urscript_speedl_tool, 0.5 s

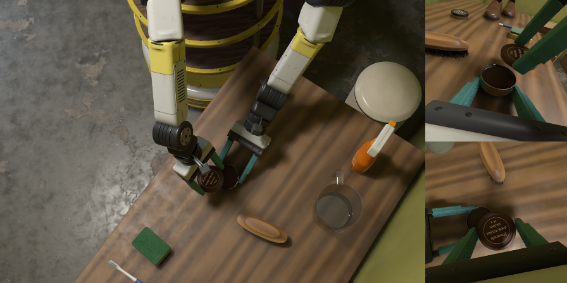R -55 1454 318, 30 93 -22, -59 0 -81, 79. L 3 1514 350, -45 54 -71, -84 0 54, 68. Camera 1531, -3 96 28, 100 3 0

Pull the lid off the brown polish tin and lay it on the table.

speedl(in_tool([-0.105, 0.103, 0.036, 0.12, 0.00, -0.30]), a=5) # right
rq_move(79) # right
speedl(in_tool([0.000, 0.001, -0.001, 0.00, -0.57, 0.00]), a=5) # left
rq_move(104) # left
